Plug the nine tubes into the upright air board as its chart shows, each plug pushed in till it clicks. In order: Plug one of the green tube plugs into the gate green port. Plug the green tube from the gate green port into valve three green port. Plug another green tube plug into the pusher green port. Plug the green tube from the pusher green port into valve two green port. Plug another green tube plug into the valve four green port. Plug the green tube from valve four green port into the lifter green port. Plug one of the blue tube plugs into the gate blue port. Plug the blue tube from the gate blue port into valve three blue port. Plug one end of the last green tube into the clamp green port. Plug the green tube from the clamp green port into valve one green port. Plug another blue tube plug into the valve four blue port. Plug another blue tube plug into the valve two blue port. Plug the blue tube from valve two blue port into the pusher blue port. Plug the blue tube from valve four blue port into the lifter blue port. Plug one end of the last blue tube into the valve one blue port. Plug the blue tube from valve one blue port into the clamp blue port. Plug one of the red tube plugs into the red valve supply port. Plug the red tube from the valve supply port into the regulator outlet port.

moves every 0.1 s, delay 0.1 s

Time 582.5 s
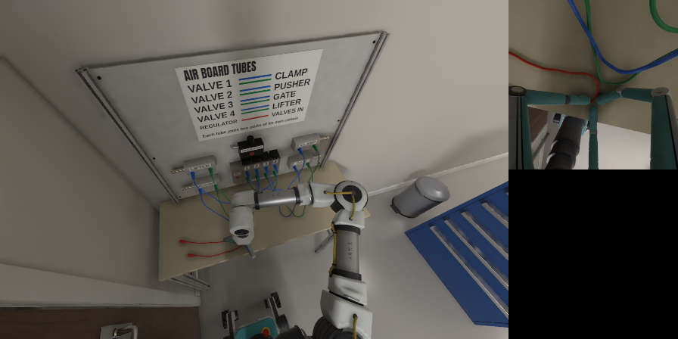C553 R492721307500600500600500504013t500487667i511506667m489506667e579636321 E484553

R499487499
R500483499
R500479499
R500473499
R499467499
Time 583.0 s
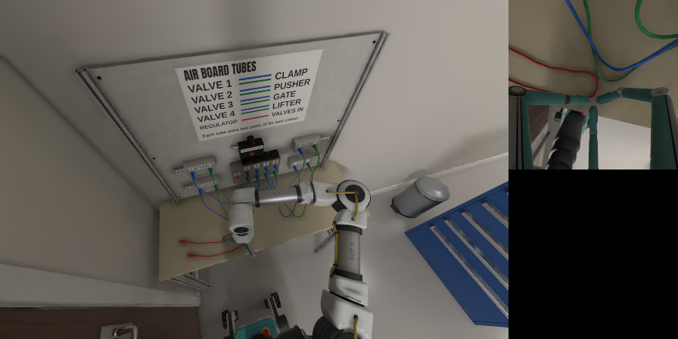C553 R493715307500600500600500504013t500487667i511506667m489506667e580634321 E484553

R499470499e503485495
R499480498e503491497
Re503495498
hold
hold
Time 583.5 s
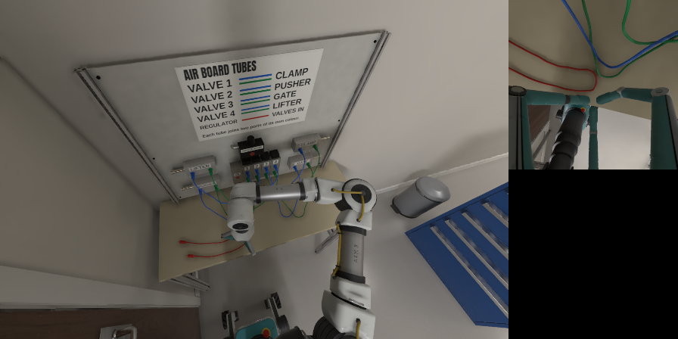C553 R493706306500600500600500504013t500487667i511506667m489506667e580629319 E484553

hold
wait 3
R499499499
hold
hold
R479497497500499506500
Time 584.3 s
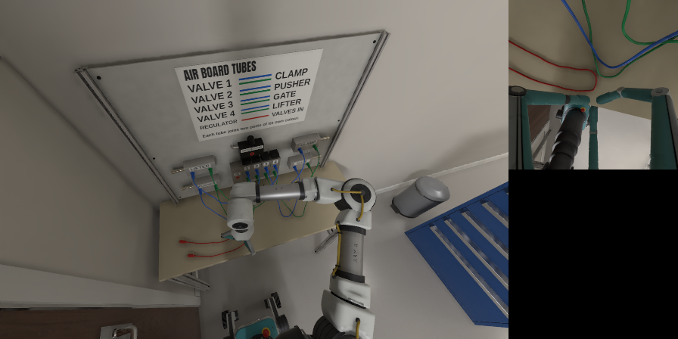C553 R492706307500600500600500504013t500487667i511506667m489506667e580629319 E484553

R459495496499498512500
R443494495499497517500
R437494495499496518500
R436496494499496519500e481512507
R435497494499496519500e480516508
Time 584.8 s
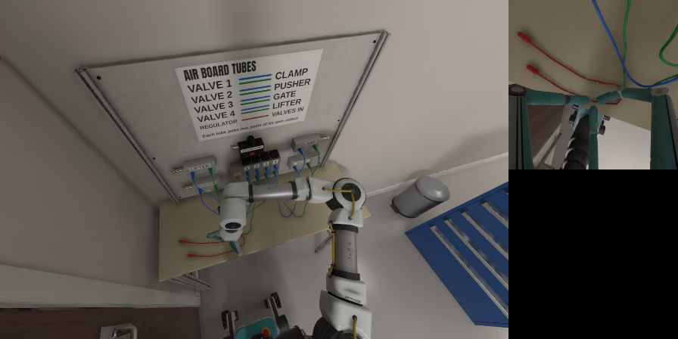C553 R473704305482598499598518507013t500487667i511506667m489506667e574631321 E484553

R435498494499496520500e480517507
R436499495499496520500
R437498496498496519500
R439499499498497518500
R446500510498497516500
